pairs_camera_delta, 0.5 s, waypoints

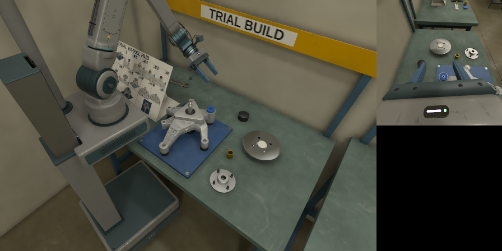R 102 -222 1032, 66 75 8, -55 55 -63, 68. Base. Camera 882, 1 -68 -73

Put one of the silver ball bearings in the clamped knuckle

position x=-36 y=-19 z=+9 rotation rx=+7.8 ry=-16.6 rz=-10.8 | base forward=+0 left=+0 turn_left=+0.0
